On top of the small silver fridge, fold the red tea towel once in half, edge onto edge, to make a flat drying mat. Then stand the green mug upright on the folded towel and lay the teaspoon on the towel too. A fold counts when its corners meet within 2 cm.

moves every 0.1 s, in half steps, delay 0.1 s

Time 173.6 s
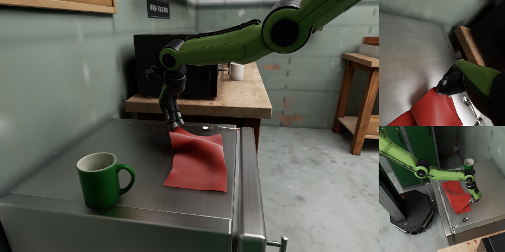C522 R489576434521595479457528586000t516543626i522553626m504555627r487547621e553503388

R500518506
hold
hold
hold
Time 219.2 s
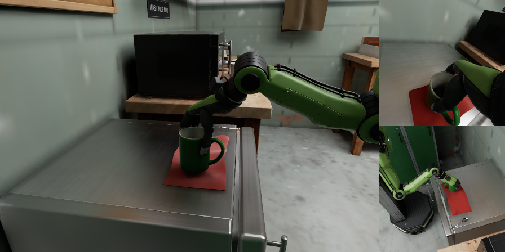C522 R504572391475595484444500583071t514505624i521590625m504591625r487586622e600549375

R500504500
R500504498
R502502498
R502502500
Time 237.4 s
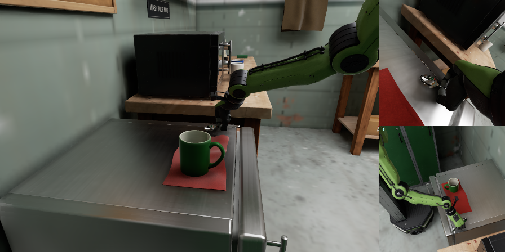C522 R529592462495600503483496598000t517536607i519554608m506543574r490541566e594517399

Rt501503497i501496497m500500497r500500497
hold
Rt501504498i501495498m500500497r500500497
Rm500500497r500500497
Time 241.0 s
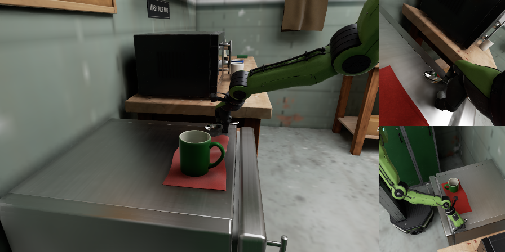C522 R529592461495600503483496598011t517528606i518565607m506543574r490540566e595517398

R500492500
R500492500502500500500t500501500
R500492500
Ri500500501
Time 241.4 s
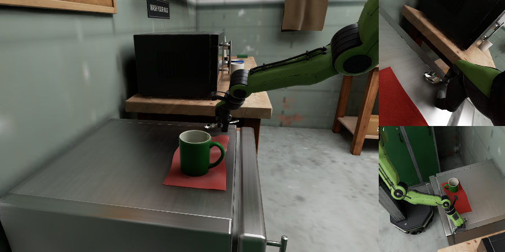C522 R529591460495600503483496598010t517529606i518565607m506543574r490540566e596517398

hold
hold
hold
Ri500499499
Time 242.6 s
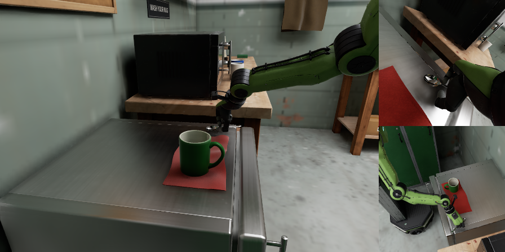C522 R530590459495600503483496598010t517530606i518565608m506543574r490540566e597517398

R502500492
R502500494500500500500
R500500496
hold
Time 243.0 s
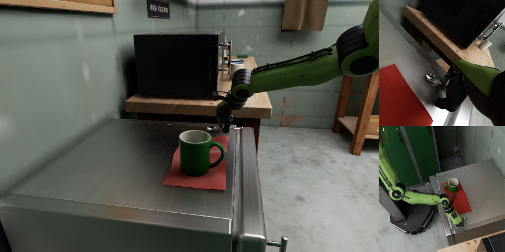C522 R530590457495600503483496598010t517530606i518565608m506543574r490540566e599518398

hold
hold
Rt499494500i499506500
hold
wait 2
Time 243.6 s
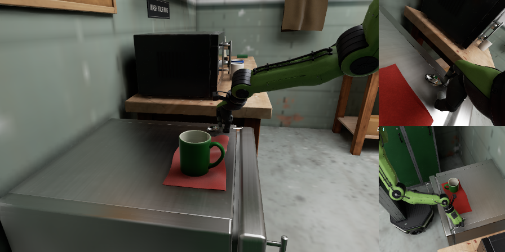C522 R530590457495600503483496598016t517525606i517569608m506543574r490540566e599518398

hold
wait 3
R500496500
R500484500e500484500
R500466500e498466500
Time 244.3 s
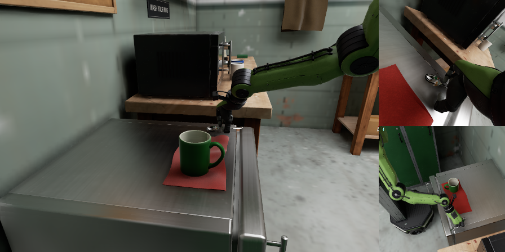C522 R530590457495600503483496598018t517524606i517571608m506544574r490540566e599518398

R500452500e500454500
R500450500e502454502
R502454500e500456500
R502466500e498460498
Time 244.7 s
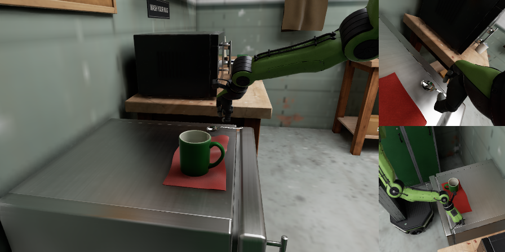C522 R530580457495600503483496598018t517524606i517571608m506544574r490540566e599509398

R500482500e496476498
hold
hold
hold
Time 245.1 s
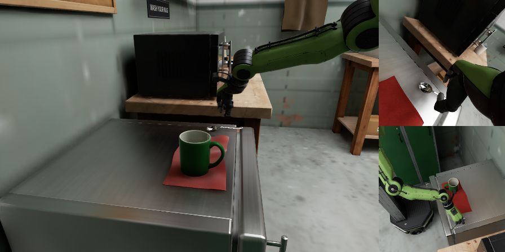C522 R530577457495600503483496598018t517524606i517571608m506544574r490540566e598504398

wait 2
Rt501498503i500502504m500500503
Rt501491512i500512513m499502518
Rt501479517i501525516m498518538
Rt501471514i506527512m499551546
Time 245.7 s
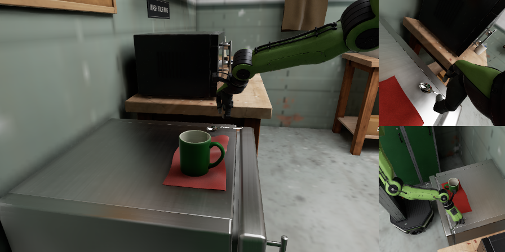C522 R530577457495600503483496598036t518514618i516584621m505546594r490540566e598504398

Rt500474505i506518504m501555532
Rt498486500i505507500m502542512
Rt497494498i503504499m501520500
hold
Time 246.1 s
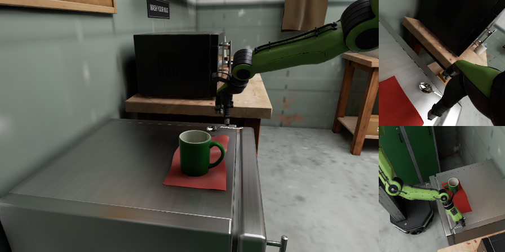C522 R530577457495600503483496598096t517489624i523602626m506601626r490540566e598504398

hold
hold
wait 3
R502502502t500504501i500498501m500499500
R504504504t500516502i500490501m500490500
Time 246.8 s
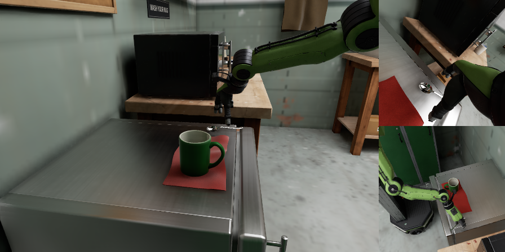C522 R530577457495600503483496598096t515488623i524605625m506606625r490540566e598504398

R504508506500498500500t500517502i500488501m500488500
R504514508500496500500t500514501i500489500m500488500
R504518508500496500500t500511500i500490500m500488500
R506518508500496500500t500511500i500490500m500488500
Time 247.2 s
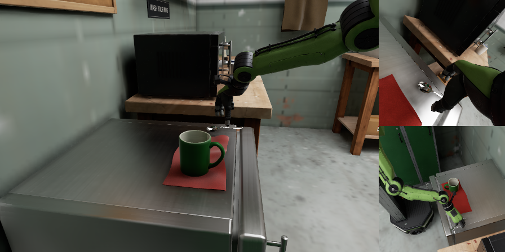C522 R531579459495600503481496598071t515506625i524591626m506593625r490540566e598504398

R506520508500494500500t500513500i500490500m500488500
R504522506500494502500t500511500i500490500m501488500
R502520502500494502500t500509500i500489500m501488500
R502516500t500509500i500487500m500488500
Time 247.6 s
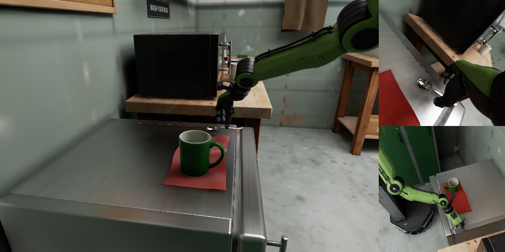C522 R532584460494600503477496597043t515520625i524578626m506577625r490540566e596504397

R500514500500496500500t500509500i500487500m500488500
R500512500t500504499i500497499m500497499r500500499
R500508500500498500500t500503500i500496500m500497500r500499500
Rt500502499i500497499m500498499r500500499
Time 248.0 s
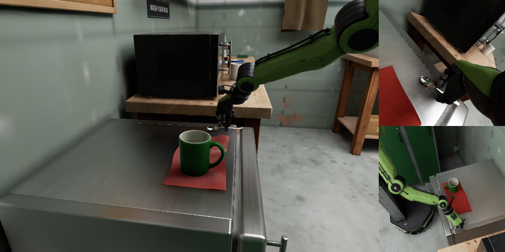C522 R532587460494600502475496597023t515528624i524567625m507566625r490540566e594505396

Rt501507498i499494499m500495499r500500498
Rt500501500i500498500m500499500r500501500
Rt500504499i500498500m500499500r500500499
R500500500t500498500i500501500r500500501
Rt500498500i500501500r500500501
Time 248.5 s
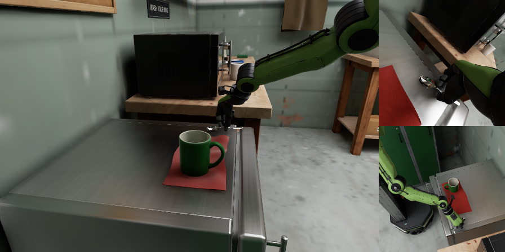C522 R532587460494600502474496597015t515533623i524562625m506563625r490540565e594505396

Rt500497501
Rt500501501i500497501m500497501r500500501
Rt500503501i500496501m500496501
Rt500504500i500494500m500496500
Rt500505500m500496500
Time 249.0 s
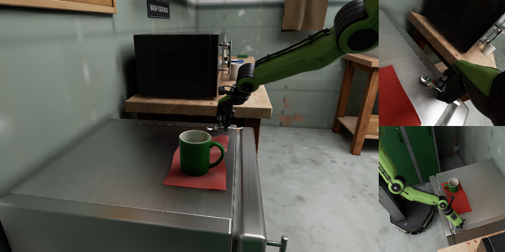C522 R532587460494600502474496597013t515532625i524560626m506560626r490540566e594505396

Rt500503499i500497499m500498499
Rt500507498i499496499m500496499r500500497
Rt500501500i500499500m500499500r500500499
Rt500504499i500497499m500498499r500500499
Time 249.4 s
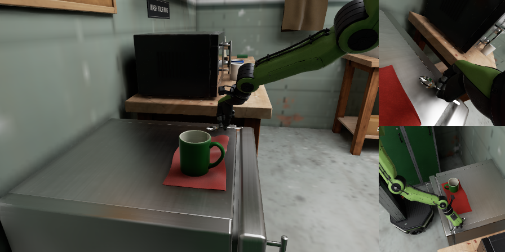C522 R532587460494600502474496597004t515537624i523556625m507556625r490540565e594505396

Rt500505499m500498499r500500497
Ri499497499m500497499
hold
Rt501505498i499497499r500500497
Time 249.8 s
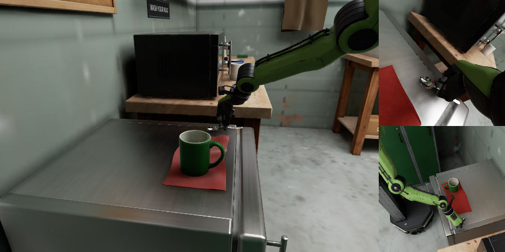C522 R532587460494600502474496597002t515538624i523555625m507555625r490540562e594505396

hold
Rr500501498
Rr500501499
Rr500501499
Rr500501499
Rr500501499
R500498500
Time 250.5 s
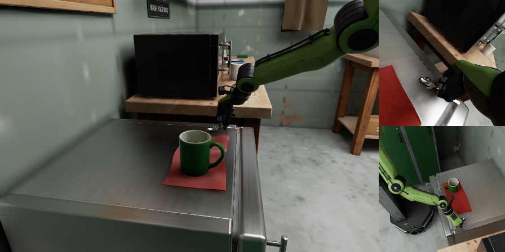C522 R532587460494600502474496597002t515538623i523555625m507555625r490542558e594505396

R500494500500502500500
R500490500500504500500
R500486498500504500500
R500484498500506500500
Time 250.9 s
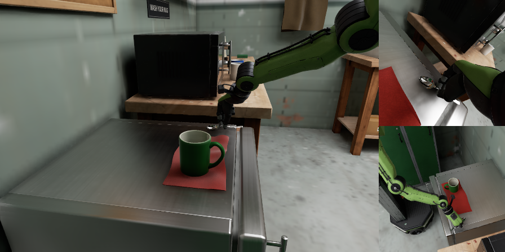C522 R532586460494600502476496597002t515538623i523555625m507555625r490542558e595505397

R500484500500506500500
R498488500
hold
hold
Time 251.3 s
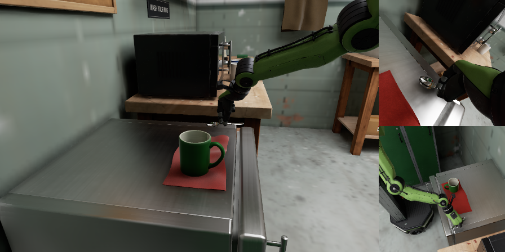C522 R532583460494600503479496598002t515538623i523555625m507555625r490542558e596504397

R500500500
R500498500
R496490494500502500500
R493482488
R491480484
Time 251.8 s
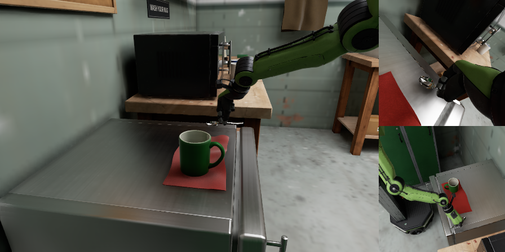C522 R531582459494600503480496598002t515538623i523555625m507555625r490542558e597504397

R489482482
R487488481500496500500
R485494477500492500500
R485496475500490500500
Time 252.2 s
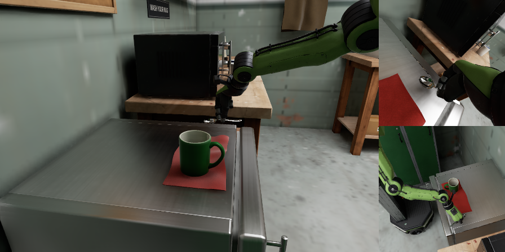C522 R529578456494600503478496598002t515538623i523555625m507555625r490542558e599505397

R485496475500490500500
R485496475500490500500
R485498475500488500500
R483500475500488500500
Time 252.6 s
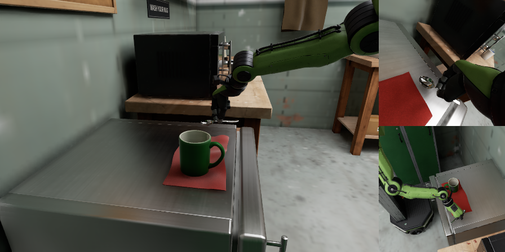C522 R526577450494600502471496596002t515538623i523555625m507555625r490542558e600506396

R483500473500488502500
R483498473500488502500
R483498473500488500500
R481500473500488500500
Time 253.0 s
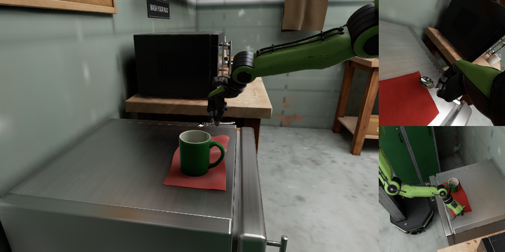C522 R522577445493600502462496593002t515538623i523555625m507555625r490542558e600507394

R483502473500488500500
R483500471500488500500
R483500473500490500500
R483502473500490500500
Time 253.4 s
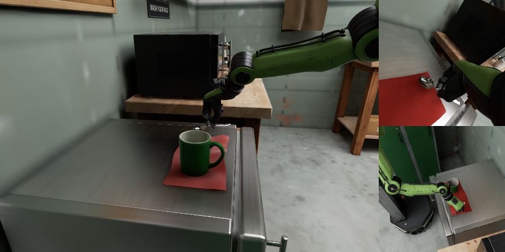C522 R519577439493600501454496589002t515538623i523555625m507555625r490542558e600509391

R483502473500488500500
R483502473500488500500
R485502473500490500500
R485504473500490500500
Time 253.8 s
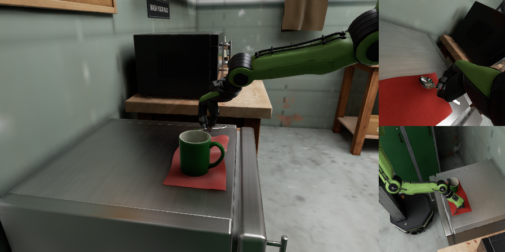C522 R515578434493600500447496585002t515538623i523555625m507555625r490542558e599510389

R485504475500490500500
R483504477500490500500
R483504477500490500500
R487510479500492500500
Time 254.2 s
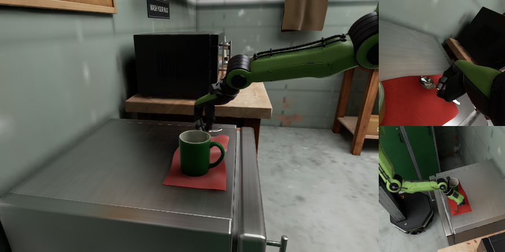C522 R512578429494600500441496581002t515538623i523555625m507555625r490542558e598511386

R489514480500492500500
R491516484500492500500
R493516486500494502500
R498512492500496500500
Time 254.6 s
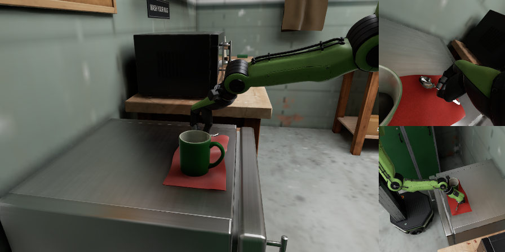C522 R510581425493600499436496577002t515538623i523555625m507555625r490542558e596513384

R500504496500498500500
hold
hold
R500500500
R500506500
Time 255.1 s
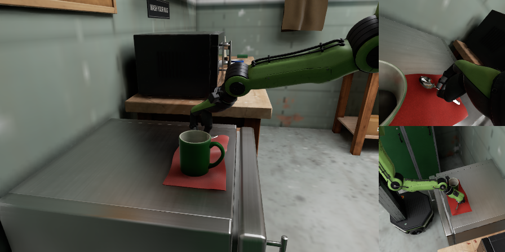C522 R509582424493600499435496576002t515538623i523555625m507555625r490542558e596513383

R500510500500498500500
R502512500
R502510498500498500500
R502508498
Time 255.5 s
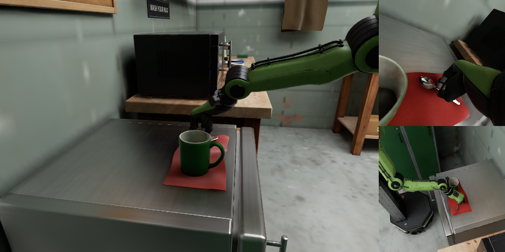C522 R510585424493600499434496575002t515538623i523555625m507555625r490542558e595513382

R502506500
R500506500
R500504500
hold
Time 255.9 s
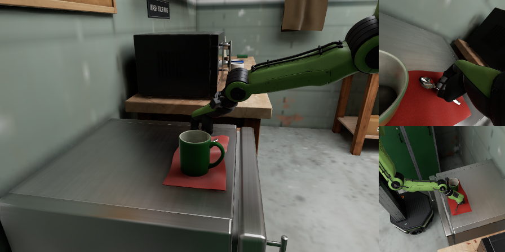C522 R510586424493600499434496575002t515538623i523555625m507555625r490542558e595513382

hold
Rt500503500i500499500
Rt500501500i500499500m500499500
Rt500499500i500501500m500502500
Rt500497500i500503500m500503500
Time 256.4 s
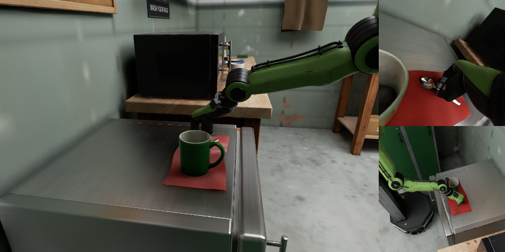C522 R510586424493600499434496575003t515537624i524555625m507555625r490542558e595513382

Rt500496500i500504500m500504500
Rt500495500i500506500m500506500r500499502
Ri500505500r500499505
Rr500499505
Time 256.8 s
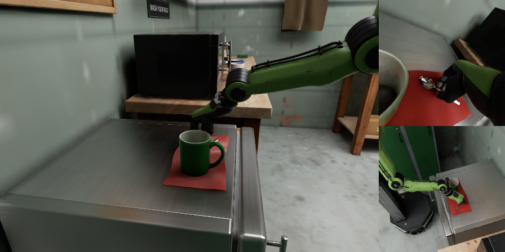C522 R510586424493600499434496575011t515534624i524559625m507560625r490542558e595513382

Rt500498500i500502500r500499505
hold
Rr500499503
hold
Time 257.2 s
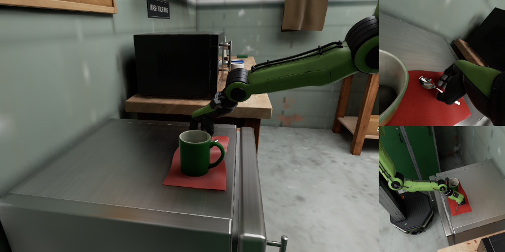C522 R510586424493600499434496575017t515531624i524563625m507563625r490540565e595513382

hold
R500498498
R500494498
R500488498
R500482500500502500500
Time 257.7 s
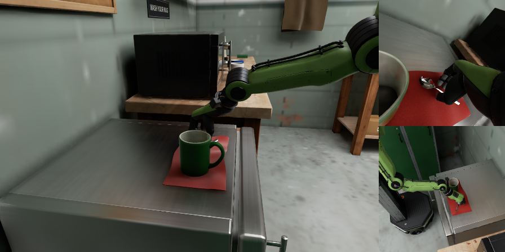C522 R510585424493600499434496575018t515530624i524563625m507563625r490540566e595513382

R502476500500504500500
R500470500500504500500
R500468500500504500500
R500468500500506500500
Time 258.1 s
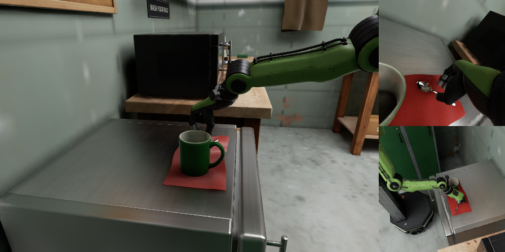C522 R510580424493600499436496577018t515530624i524563625m507563625r490540566e597513383

R500474500
R498482500500502500500
R500492500500502500500
hold
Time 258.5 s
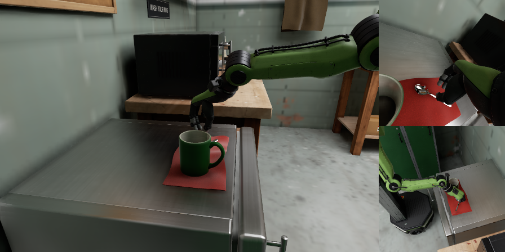C522 R510575424493600500438496579018t515530624i524563625m507563625r490540566e598512385

R500500500
hold
R500492500t500491500i500509500m500509500
R502478502500504500500t500483500i500517500m500517500
R506464504502506500500t500476500i500524500m500523500
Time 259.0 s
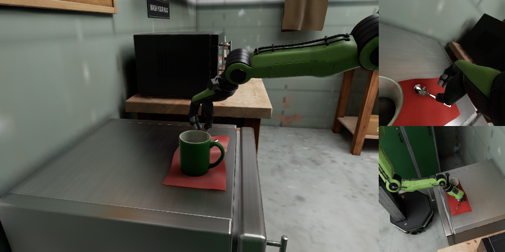C522 R510573425493600500440496580034t515523624i524571625m507571625r490540566e599512385

R510458502502506500500t500474500i500525500m499526500
R514454501502506500500t500475500i500522500m499526500
R518450499504506500500t500481498i500515499m500519500
R522450497504506500500t500490498
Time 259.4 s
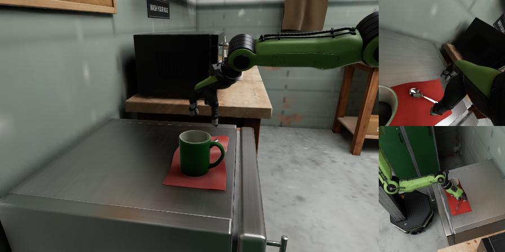C522 R512564425493600502443494582091t515494625i524599626m506600625r490540566e602511388

R528450497504506500500i500505499
R536454494504506500500m500501500
R542458492506504500500
R544462492506504500500
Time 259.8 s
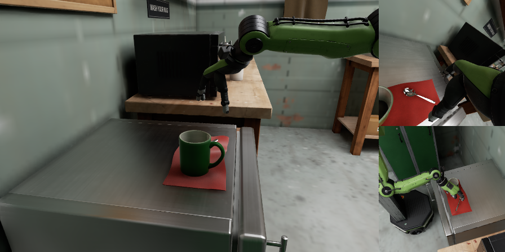C522 R519554424493600505446492584096t515488623i524606624m507606625r490540566e609507392

R546466492
R550470492504504500500
R552476492504502500500
R552480490504500500500
